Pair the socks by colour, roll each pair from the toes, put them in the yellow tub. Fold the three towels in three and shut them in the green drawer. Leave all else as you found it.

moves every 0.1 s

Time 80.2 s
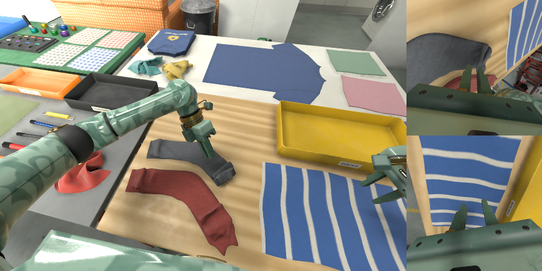C552 R606609289500600500486500599033e638543225 L507624325538583459556444439013e426580307 E510552

L500492500509501509500
L502497498509500509500
L504498496510500509500
L506499492510500509500
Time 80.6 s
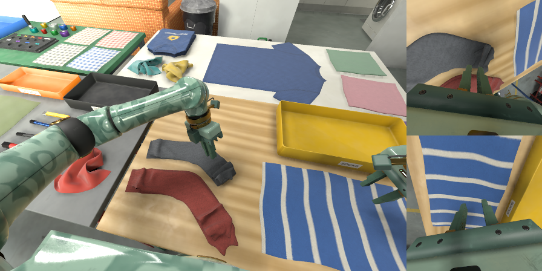C552 R606609289500600500486500599033e638543225 L508622324524594474563465430013e428577310 E510552

L508499491510500509500
L510499489509500508500
L511498488509500508500
L510499488508500508500
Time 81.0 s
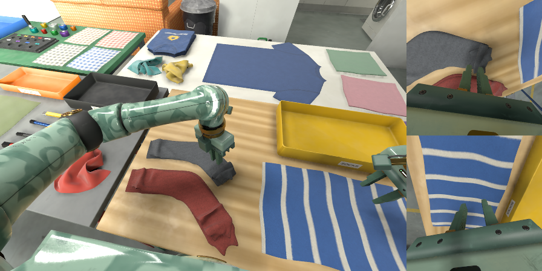C552 R606609289500600500486500599033e638543225 L513621320512599488566483427013e434574312 E510552

L510499488508501508500
L510499488507501507500
L509499490506500505500
L508499492505500504500
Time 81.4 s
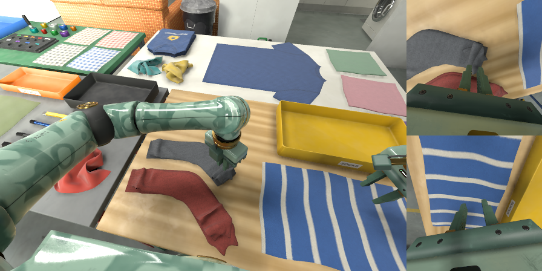C552 R606609289500600500486500599033e637543225 L517621315502600499567497426013e442570314 E510552

L505500493503500503500
L503499496
hold
L500500500500500500500
hold
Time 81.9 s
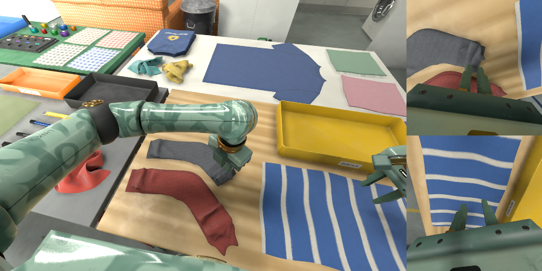C552 R606609289500600500486500599033e638543225 L518621314500600501567500426013e445569314 E510552

L500500499500500500487
L502504496
L504509494
L506513494
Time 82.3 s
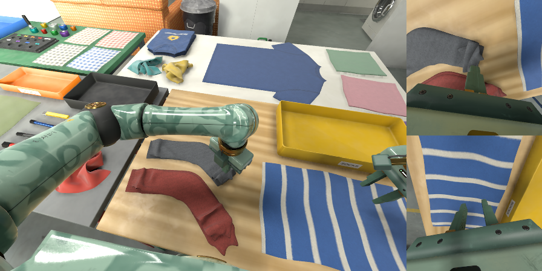C552 R606609289500600500486500599033e638543225 L519623312500600501567500426000e446571314 E510552

L506515494
L504515495
L502514497
L500514499500500500500e500512493
